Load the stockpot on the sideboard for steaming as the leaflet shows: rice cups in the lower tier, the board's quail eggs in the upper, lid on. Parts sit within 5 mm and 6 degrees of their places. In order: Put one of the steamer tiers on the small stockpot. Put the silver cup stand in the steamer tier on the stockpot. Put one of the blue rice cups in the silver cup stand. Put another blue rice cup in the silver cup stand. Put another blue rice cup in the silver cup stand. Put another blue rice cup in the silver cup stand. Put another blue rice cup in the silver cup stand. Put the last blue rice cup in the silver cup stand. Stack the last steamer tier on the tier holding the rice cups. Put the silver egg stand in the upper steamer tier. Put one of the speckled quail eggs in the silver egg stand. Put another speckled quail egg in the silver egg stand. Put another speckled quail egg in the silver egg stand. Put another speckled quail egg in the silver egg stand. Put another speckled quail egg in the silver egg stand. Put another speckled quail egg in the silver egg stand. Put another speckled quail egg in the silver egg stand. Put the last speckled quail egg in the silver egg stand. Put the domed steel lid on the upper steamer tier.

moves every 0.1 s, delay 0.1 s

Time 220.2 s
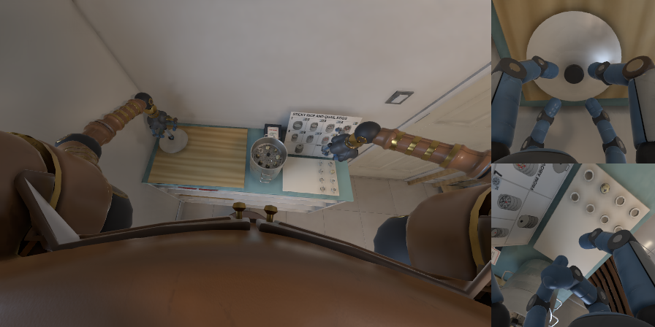C567 R621699347505599516472517406096t500359658i525500679m500474613r475500679e671580260 L370732406500600500564500423064t500542679i541500679m500459679r459500679e365619310

R544528487499505501500
R538534489499504501500
R530541491499503500500
R523546493500502499500e493531498
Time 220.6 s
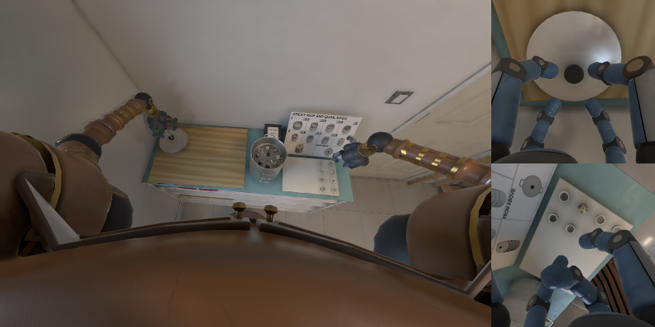C567 R638714343504599514466514407096t500359658i525500679m500474613r475500679e670586254 L370732406500600500564500423064t500542679i541500679m500459679r459500679e365619310

R515549495500502499500
R508549496
R503540498
R500527499
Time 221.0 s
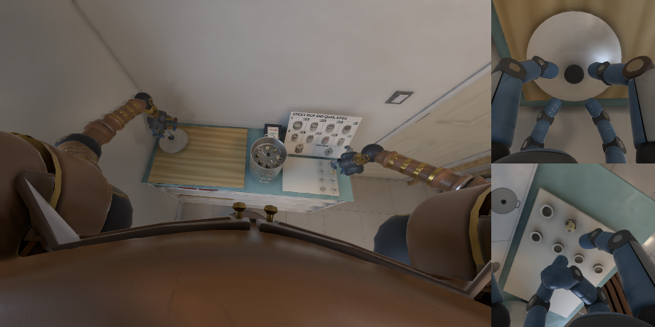C567 R643733341505599513464514408096t500359658i525500679m500474613r475500679e667597254 L370732406500600500564500423064t500542679i541500679m500459679r459500679e365618310

R498513498
hold
R500499499
hold
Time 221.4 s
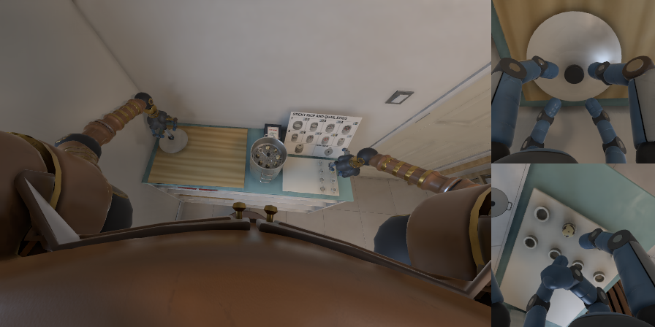C567 R643739341505599513464514408096t500359658i525500679m500474613r475500679e665602255 L370732406500600500564500423064t500542679i541500679m500459679r459500679e365618310

R500501500
R500508503
R501516506e490521502
R503523508e485532500
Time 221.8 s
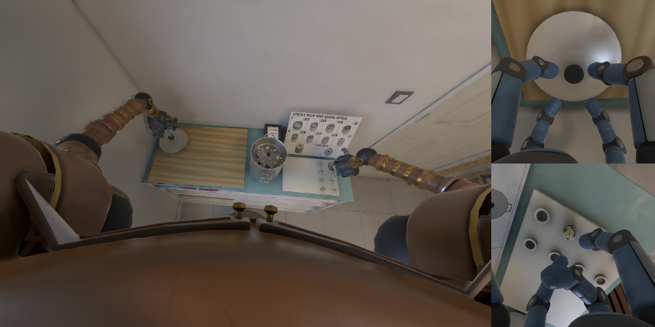C567 R643741342505599513464514408096t500359658i525500679m500474613r475500679e665603256 L370732406500600500564500423064t500542679i541500679m500459679r459500679e365619310

R504526508
R503521506
R501513504
R501506501
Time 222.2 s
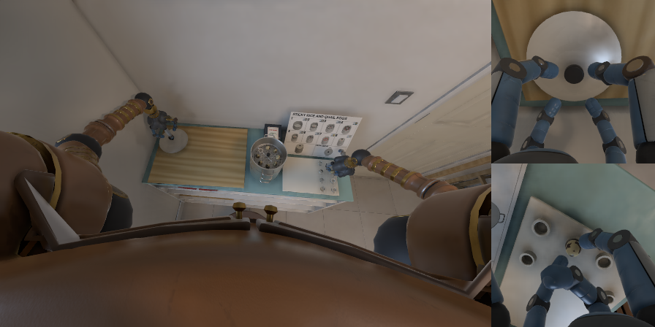C567 R644752346505599513464514408096t500359658i525500679m500474613r475500679e659615258 L370732406500600500564500423064t500542679i541500679m500459679r459500679e365619310

R500501499
hold
hold
hold
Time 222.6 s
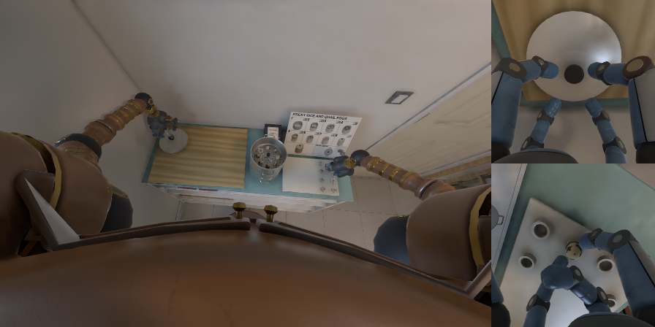C567 R645752346506599513464515408096t500359658i525500679m500474613r475500679e659615258 L370732406500600500564500423064t500542679i541500679m500459679r459500679e365619310

hold
hold
hold
R499499499
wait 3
Ri493500500r508500500
hold
Ri493500500
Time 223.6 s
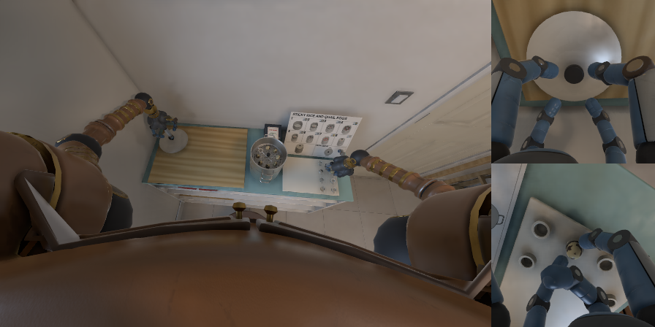C567 R644752346506599513464515408096t500359658i524500679m500474613r476500680e659615258 L370732406500600500564500423064t500542679i541500679m500459679r459500679e365619310

Rr503500499
Ri494500498r503500498
Ri492500497r504500497
Ri490500495r506500496
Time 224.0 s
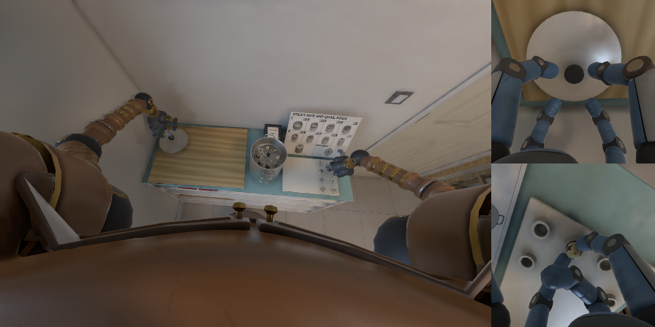C567 R644752346506599513464515408096t500359658i520500680m500474613r481500680e659615258 L370732406500600500564500423064t500542679i541500679m500459679r459500679e365619310

Ri488500494r507499495
Ri488500493r509499495
Ri487500493r511499495
hold
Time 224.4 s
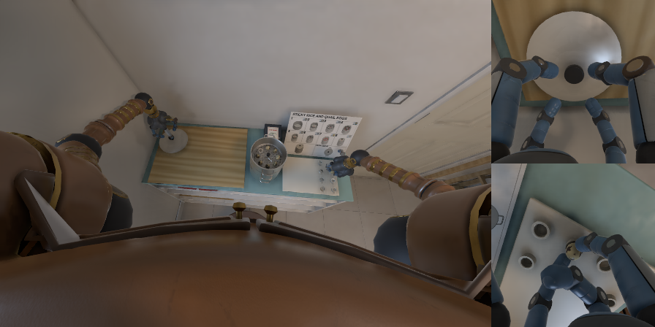C567 R644752346506599513464514408096t500359658i518500679m500474613r481500679e659615258 L370732406500600500564500423064t500542679i541500679m500459679r459500679e365619310

hold
hold
R500498500
R500497500
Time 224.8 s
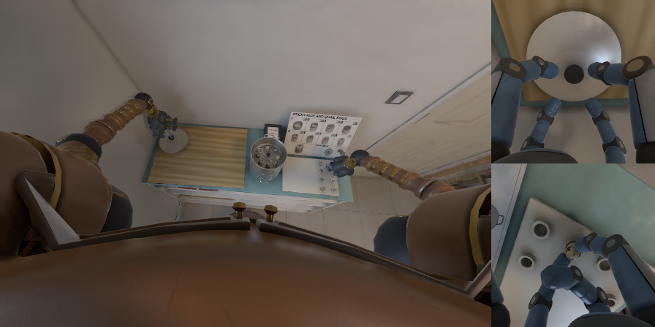C567 R644752346506599513464515408096t500359658i518500679m500474613r481500679e659615258 L370732406500600500564500423064t500542679i541500679m500459679r459500679e365619310

R500496499
R500494499
R500490499
R500482499
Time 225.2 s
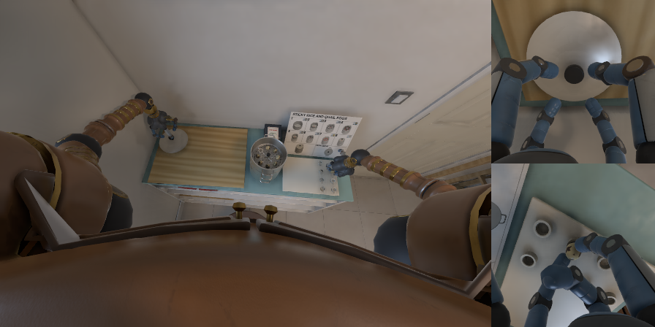C567 R644751346505599513464515408096t500359658i517500679m500474613r481499679e659614258 L370732406500600500564500423064t500542679i541500679m500459679r459500679e365619310

R500474499
R499462499
R498452499
R494448500500499501500
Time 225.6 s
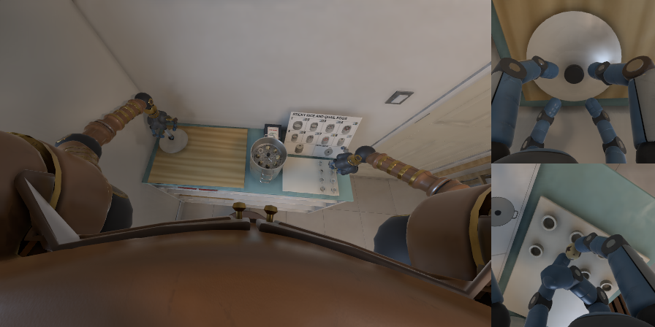C567 R644737346506599514464515408096t500359658i517500679m500474613r481499679e665603254 L370732406500600500564500423064t500542679i541500679m500459679r459500679e365619310

R490448501500497501500
R484449502499496500500
R479452503499495500500
R472456505500493501500
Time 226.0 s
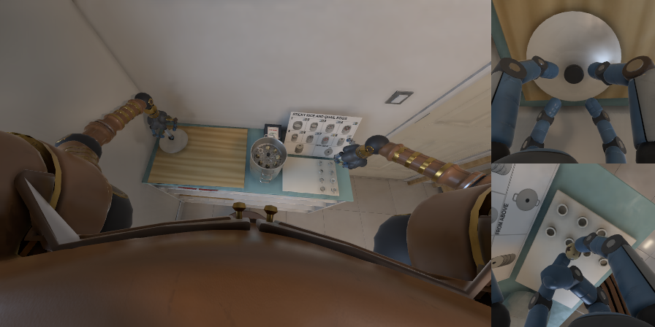C567 R639714347505599514468515406096t500359658i517500679m500474613r481499679e669590253 L370732406500600500564500423064t500542679i541500679m500459679r459500679e365619310

R466460505500491501500
R460466506499489500500
R455472507499488500500
R452479508499488501500
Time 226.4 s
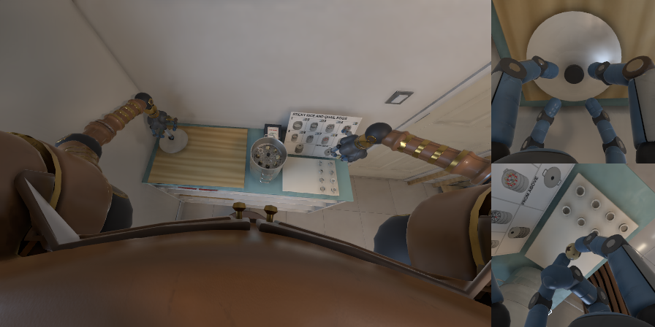C567 R623698350503599515482515403096t500359658i517500679m500474613r481499679e670582260 L370732406500600500564500423064t500542679i541500679m500459679r459500679e365619310

R450485508499488501500
R449490507500487501500
R448494507500486500500
R448497508500486500500
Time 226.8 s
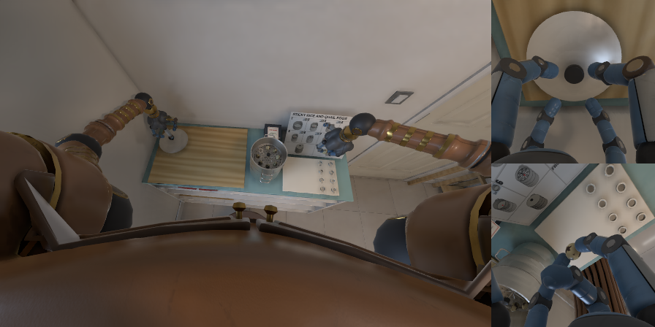C567 R601692353500599515501515401096t500359658i517500679m500474613r481499679e667581275 L370733406500600500564500423064t500542679i541500679m500459679r459500679e365619310

R448499508500487501500
R449499508500487501500
R448499508500487500500e478511541
R448499507500487500500
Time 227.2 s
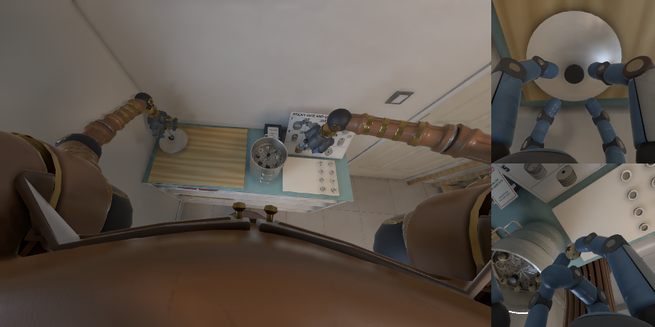C567 R578692357497599514521514403096t500359658i517500679m500474613r481499679e658585292 L370733405500600500564500423064t500542679i541500679m500459679r459500679e365619310

R449500507500487501500
R449499508501486501500
R449500507501486501500
R449500507500487501500
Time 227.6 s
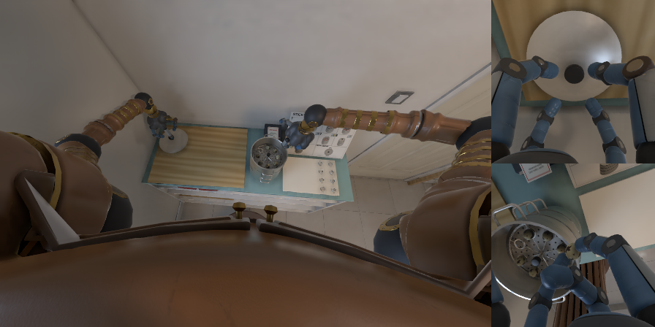C567 R555692360494599513541515410096t500359658i517500679m500474613r481499679e646588309 L370732405500600500564500423064t500542679i541500679m500459679r459500679e365618310

R449501507500487500500
R450502508501487500500
R453503507501488501500
R464504505501491501500
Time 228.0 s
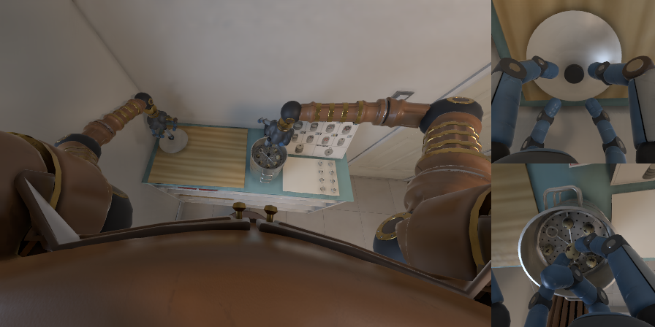C567 R532693364492599512558514420096t500359658i517500679m500474613r481499679e630590324 L370732405500600500564500423064t500542679i541500679m500459679r459500679e365618309

R477505502501494501500
R490503500500497501500
R498500499
hold
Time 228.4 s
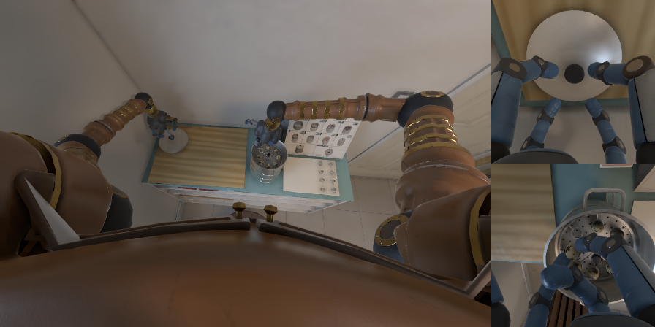C567 R523695365490599511564514424096t500359658i517500679m500474613r481499679e625592327 L370732405500600500564500423064t500542679i541500679m500459679r459500679e366618309

R501499499501500500500
hold
hold
hold
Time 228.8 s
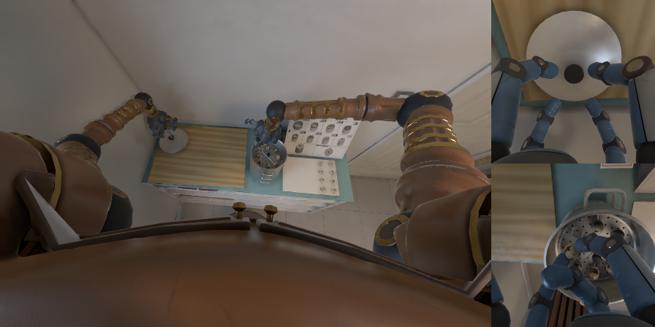C567 R523695365490599511564515425096t500359658i517500679m500474613r481499679e625592328 L370732405500600500564500423064t500542679i541500679m500459679r459500679e365618309

hold
R503499498
hold
hold
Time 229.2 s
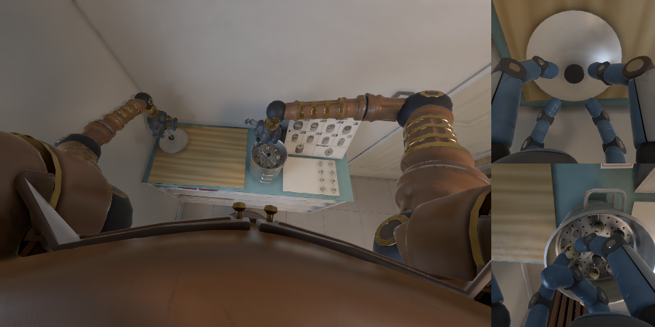C567 R523694365490599511564515425096t500359658i517500679m500474613r481499679e625592327 L370732405500600500564500423064t500542679i541500679m500459679r459500679e365618309

hold
R501508499499499500500 L500508498
R501518499499498499500 L499518498
R501528499 L500526498
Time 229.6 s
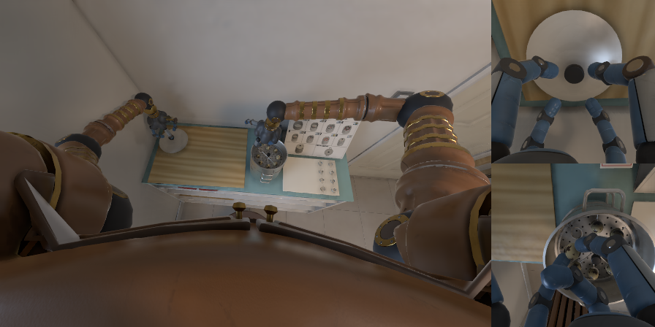C567 R524697365491599510565514425096t500359658i517500679m500474613r481499679e624594328 L370735405500600500564499423064t500542679i541500679m500459679r459500679e368620310

R501533498 L501528499
R501529498500500500500 L501523498
R501521498 L502515498
R501513499 L501506498
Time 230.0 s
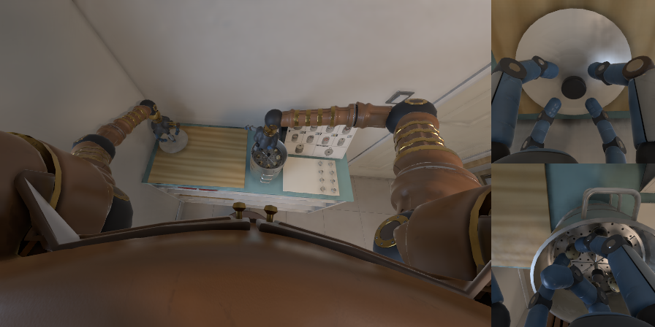C567 R523710365491599509565513425096t500359658i517500679m500474613r481499679e621601327 L370746405501600499564499423064t500542679i541500679m500459679r459500679e374625313

R501509498
hold
R501501499
Ri500501500r504502499
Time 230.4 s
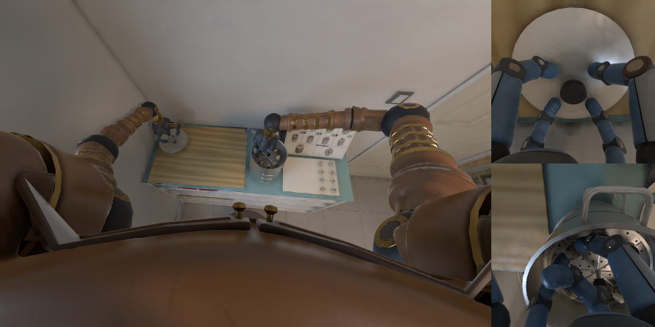C567 R523713365491599510565513425096t500359658i517500679m500474613r481499679e621602326 L370748405500600500564500423064t500542679i541500679m500459679r459500679e374625313

Rr505502498
Ri507501500r505502498
Ri507500500r505501498
Ri507499500r504499498
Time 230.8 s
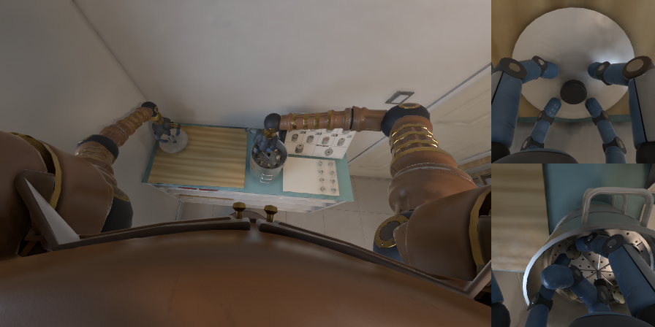C567 R523713365491599510565513425096t500359658i521501679m500474613r482501679e621602326 L370748405500600500564500423064t500542679i541500679m500459679r459500679e375625313

Ri505499500r501498499
Ri500499500r499497500
Ri497500500r496497501
Rr494497502
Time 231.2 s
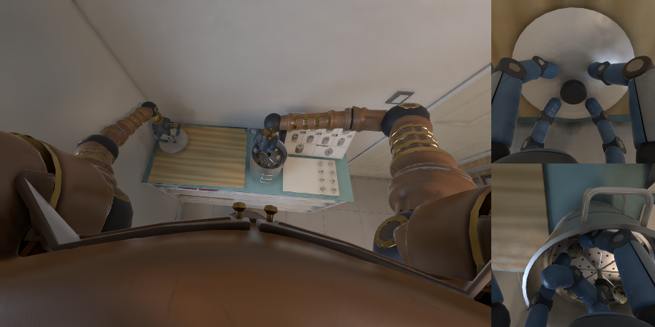C567 R523714365491599510565513425096t500359658i526500679m500474613r483498679e621602326 L370748405500600500564500423064t500542679i541500679m500459679r459500679e374625313

Rr496500501
Rr498502500
Rr500503499
hold
hold
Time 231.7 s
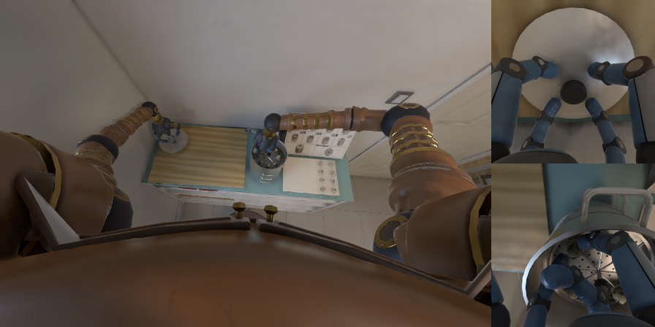C567 R523714365491599510565513425096t500359658i523500679m500474613r479499679e621602326 L370748405500600500564500423064t500542679i541500679m500459679r459500679e374625313

R501487498
R502474498
R506462496
R513457493500502500500r499500500
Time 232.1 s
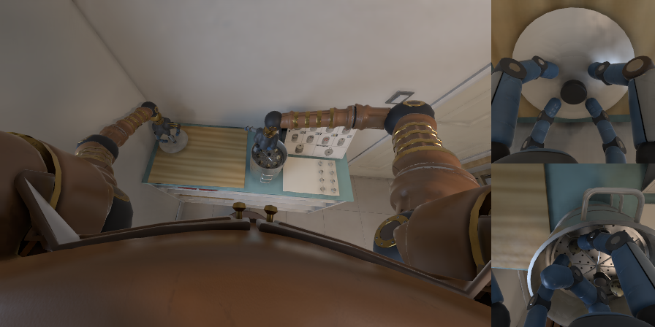C567 R524706365491599510565513426096t500359658i523500679m500474613r479500679e624597327 L370748405500600500564500423064t500542679i541500679m500459679r459500679e374625313

R528467486499505500500
R542482479499507500500
R549493476500509500500
R550498476500509500500
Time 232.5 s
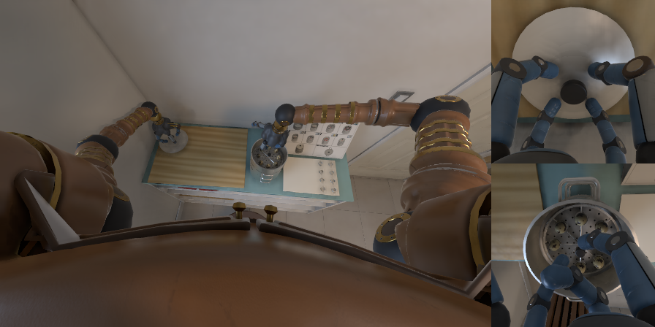C567 R538694359492599511559514421096t500359658i523500679m500474613r478500679e640590316 L370748405500600500564500423064t500542679i541500679m500459679r459500679e375625313

R549501476499508500500
R548502476499509500500
R548504476499509499500
R548506475499508499500
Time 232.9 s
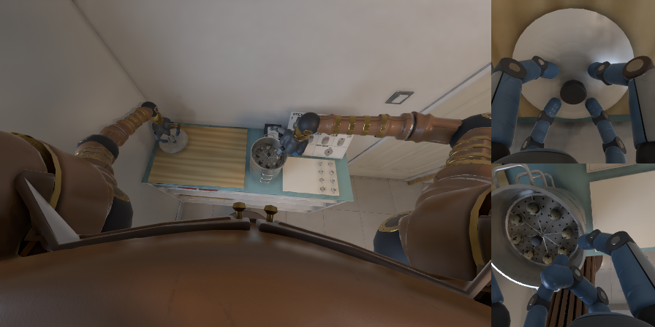C567 R556694350493599512549514414096t500359658i523500679m500474613r478500679e651588303 L369747405500600500564500423064t500542679i541500679m500459679r459500679e374626313

R548509476499508500500
R547512477500509500500
R543520479500508500500
R536527482500506500500
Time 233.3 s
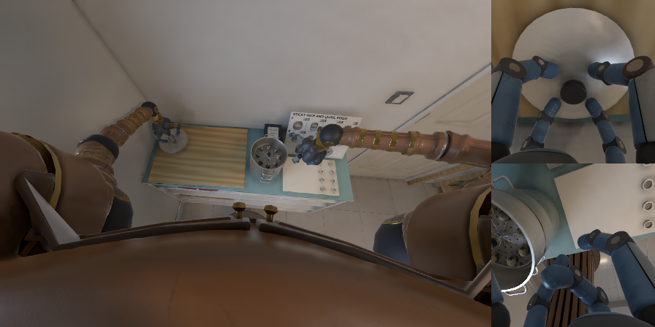C567 R579700340495599513536514408096t500359658i523500679m500474613r478500679e664585279 L369747405500600500564500423064t500542679i541500679m500459679r459500679e374626314

R522528488500504499500
R509523494e497516495
R502513499e497511500
R500504499500500500500
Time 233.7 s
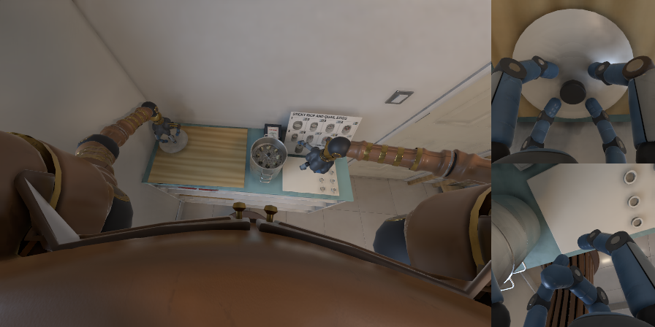C567 R588711336496599513532513406096t500359658i523500679m500474613r478500679e665591274 L369747405500600500564500423064t500542679i541500679m500459679r459500679e374626314

hold
hold
hold
hold
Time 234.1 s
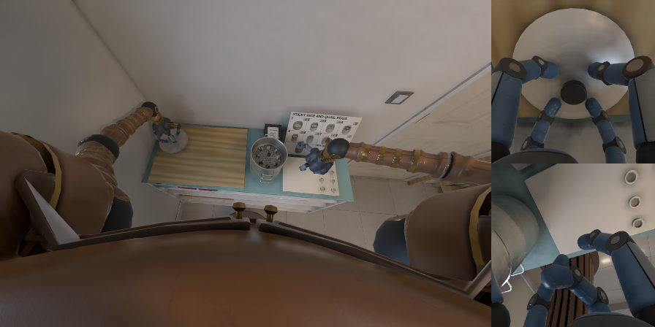C567 R588711336496599513532513406096t500359658i523500679m500474613r478500679e665591273 L369748405500600500564500423064t500542679i541500679m500459679r459500679e374626314

hold
R499499500
hold
hold
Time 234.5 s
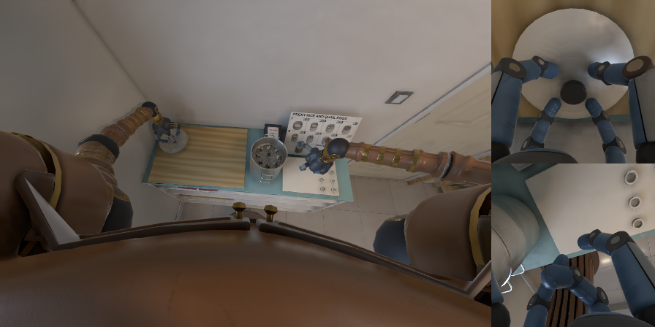C567 R587711336496599513532513406096t500359658i523500679m500474613r478500679e665591274 L369748405500600500564500423064t500542679i541500679m500459679r459500679e374626314

hold
R498488499
R494476501
R483469505500498500500
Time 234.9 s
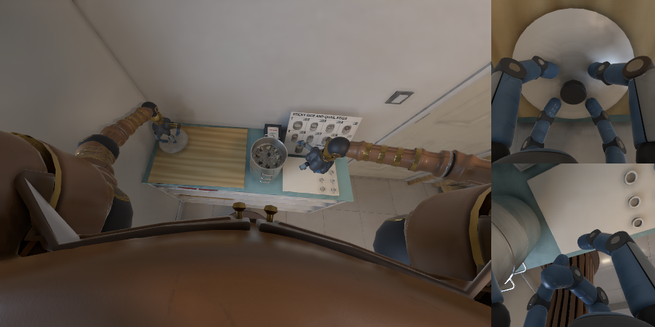C567 R586706336496599513532513406096t500359658i523500679m500474613r478500679e665588274 L369748405500600500564500423064t500542679i541500679m500459679r459500679e374626314

R470468510500497500500
R459475513499497500500e485500538
R453484515499496500500e478510543
R451492516500496500500
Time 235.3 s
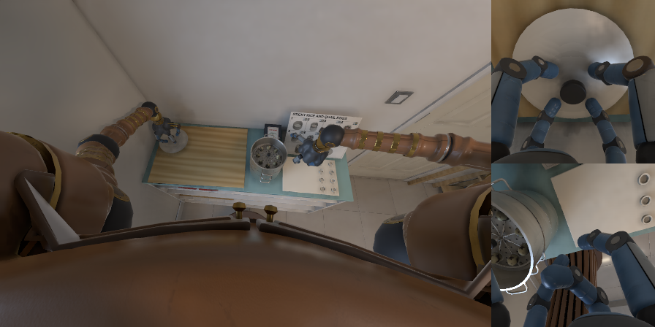C567 R570695342495599512536513408096t500359658i523500679m500474613r478500679e660587289 L369748405500600500564500423064t500542679i541500679m500459679r459500679e375626314

R451496517500496500500
R450500516500495500500
R451503516501495500500
R452508515501496500500
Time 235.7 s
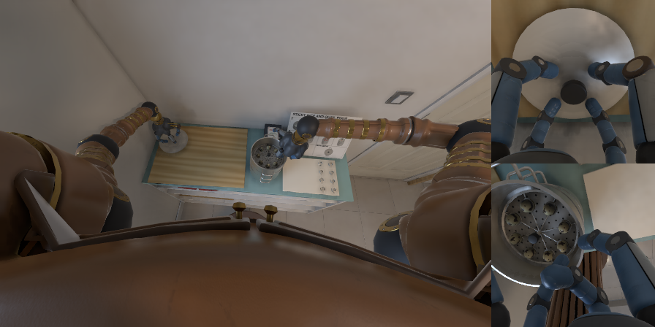C567 R548695349495599511543512410096t500359658i523500679m500474613r478500679e645593308 L369748405500600500564500423064t500542679i541500679m500459679r459500679e374626313

R457513514501496500500
R471517509
R486518504501499501500
R497511500
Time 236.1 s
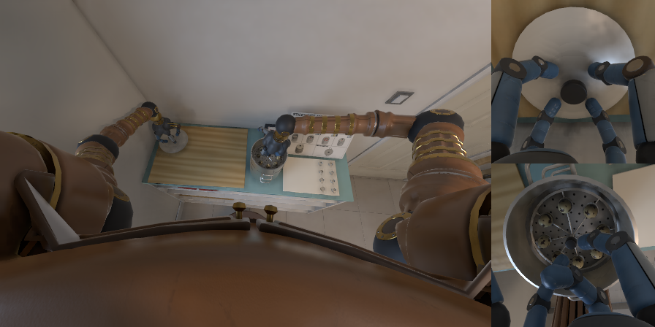C567 R534702354495599511546512412096t500359658i523500679m500474613r478500679e634600317 L370748405500600500564500423064t500542679i541500679m500459679r459500679e375626313

R501503498
hold
hold
R501505499
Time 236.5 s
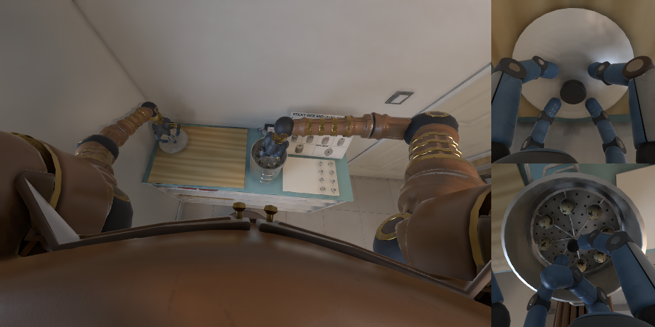C567 R534703354494599512546513412096t500359658i523500679m500474613r478500679e633600317 L369748405500600500564500423064t500542679i541500679m500459679r459500679e374626313

R501510499
R501512499
R501511499
R501506498
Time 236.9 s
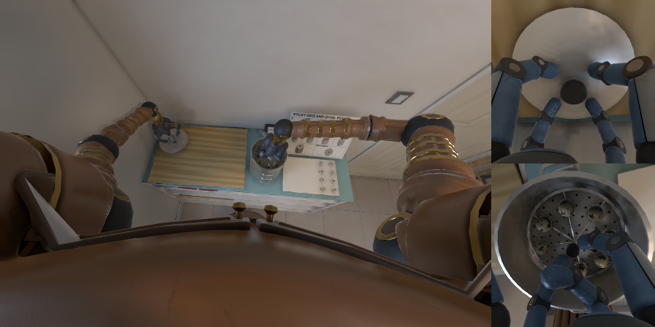C567 R534708354494599512546513412096t500359658i523500679m500474613r478500679e632603317 L370748405500600500564500423064t500542679i541500679m500459679r459500679e375626313

hold
hold
hold
Ri493500500r507500500
hold
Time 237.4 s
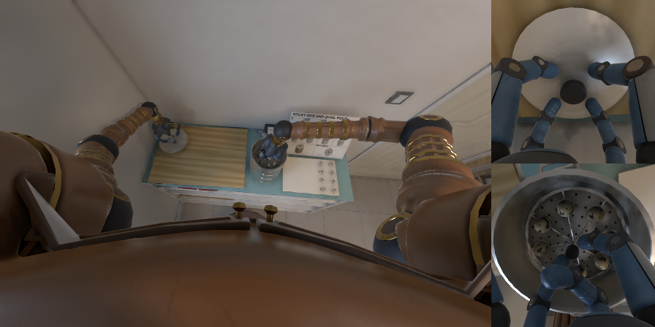C567 R534709354494599512546513412096t500359658i523500679m500474613r478500679e632603317 L370748405500600500564500423064t500542679i541500679m500459679r459500679e375626313

R501500499i493500499
Ri495500499r506501499
Ri493501498r508501498
Ri490501496r511501496
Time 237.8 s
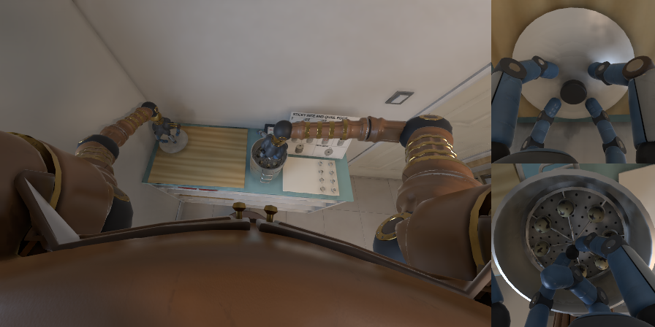C567 R534709354494599512546513412096t500359658i518500680m500474613r482500680e632603317 L370748405500600500564500423064t500542679i541500679m500459679r459500679e375626313

Ri488501495r513501494
Ri486501493r514501492
Ri485501492
Ri485500492r513500493
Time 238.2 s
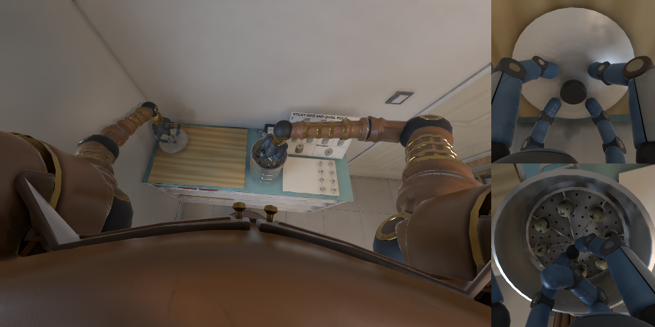C567 R534709354494599512546513412096t500359658i517500680m500474613r483500680e632603317 L370748405500600500564500423064t500542679i541500679m500459679r459500679e375626313

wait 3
R500500499
R499500498
hold
R499500498
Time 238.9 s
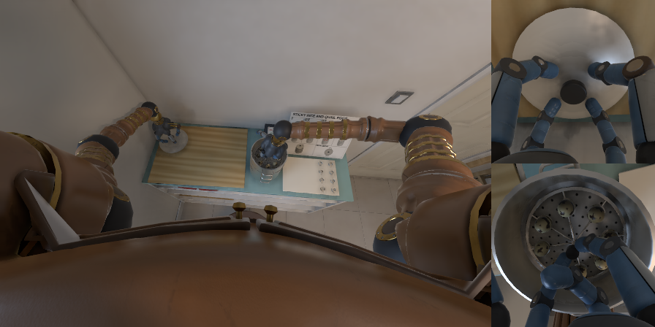C567 R533709354494599512546513412096t500359658i517500680m500474613r483500680e632603317 L370748405500600500564500423064t500542679i541500679m500459679r459500679e375626313

hold
hold
hold
Ri507500500r493500500
hold
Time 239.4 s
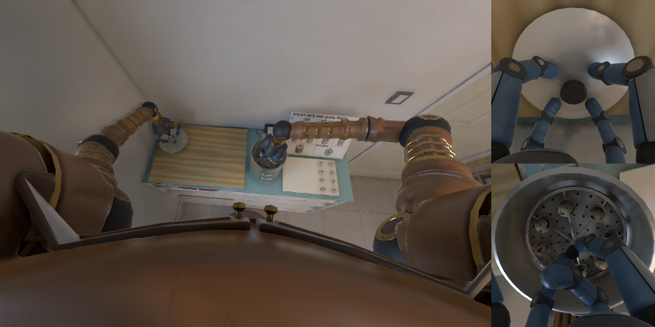C567 R533709354494599512546513412096t500359658i518500680m500474613r482500680e632604317 L370748405500600500564500423064t500542679i541500679m500459679r459500679e375626313

Ri507500500r493500500
Ri508500500r492500500
Ri505500500r495500500
Ri503500499r497500499
